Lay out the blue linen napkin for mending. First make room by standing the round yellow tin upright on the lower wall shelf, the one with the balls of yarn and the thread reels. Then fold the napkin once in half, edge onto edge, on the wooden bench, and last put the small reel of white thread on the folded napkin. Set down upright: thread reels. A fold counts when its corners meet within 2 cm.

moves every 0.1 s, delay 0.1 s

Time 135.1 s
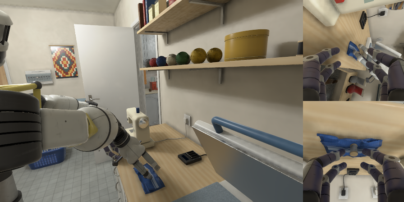C512 R490631438547584527450500587059t529459735i529543734m471540735r471460734e439517306 L450618471578547459540412476101t529563734i529436735m471437735r471563734e344583616

R497491499e500509492 L498496501503503501500
R495484497e499509487 L496491503506506502500
R494480495 L494486504508510503500
R493476496 L493482505511513504500
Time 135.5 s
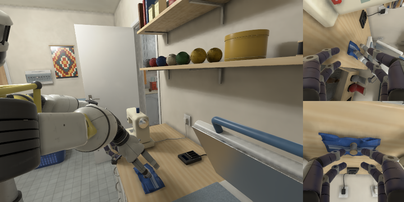C512 R489628437547584527450500587056t529459735i529541734m471541735r471460734e439520303 L449616472576550458540413470101t529563734i529436735m471437735r471563734e344579618

R494474497 L492480505512515504500
R494469497e494481494 L492478505512516505500
R493462496e492476494 L491479505512516506500
R493453497e490472492 L492479505513515505500
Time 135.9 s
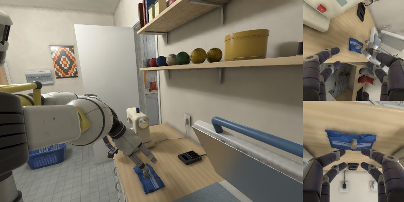C512 R486617435547584527450500587056t529459735i529540734m471541735r471460734e437515299 L445609473565560453536422449101t529563734i529436735m471437735r471563734e344563621

R494449497e489471492 L492478505513515505500
R494451496e490475495 L492479504513515505500
R495454498e490477495 L492480504512515505500
R496461498e491480496 L493483503511513505500
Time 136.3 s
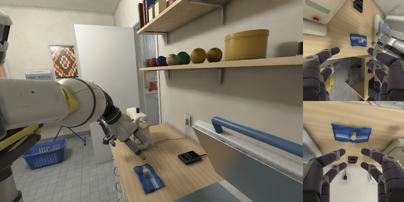C512 R484597434547584528450500587056t529459735i529540734m471541735r471460734e433504295 L440601475551572453527435429101t529563734i529436735m471437735r471563734e347550621

R497472499 L495487502508509504500
R498483499 L497492502505506503500
R500493499
R500497500
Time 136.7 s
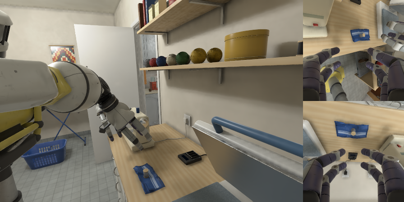C512 R482584433547584527450500587056t529459735i529540734m471541735r471460734e430497294 L437596477539580455518445418101t529563734i529436735m471437735r471563734e352543619

R500500500
hold
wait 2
L501499500
hold
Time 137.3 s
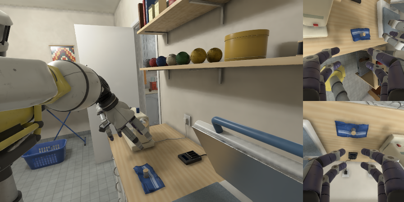C512 R482584433547584527450500587056t529459735i529540734m471541735r471460734e430497294 L437596476539580455519445418101t529563734i529436735m471437735r471563734e352543619

hold
hold
hold
hold
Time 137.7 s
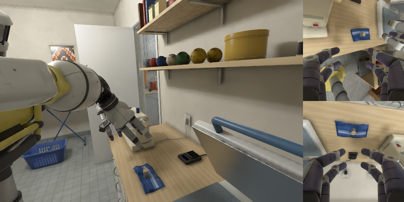C512 R482584433547584527450500587056t529459735i529540734m471541735r471460734e430497294 L437596476539580455519445418101t529563734i529436735m471437735r471563734e352543619

hold
hold
hold
hold
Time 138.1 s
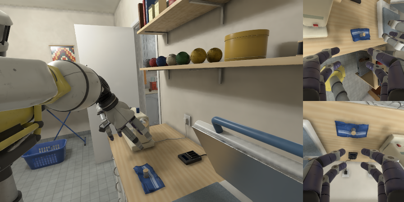C512 R482584433547584527450500587056t529459735i529540734m471541735r471460734e430497294 L437596476539580455519445418101t529563734i529436735m471437735r471563734e352543619

done
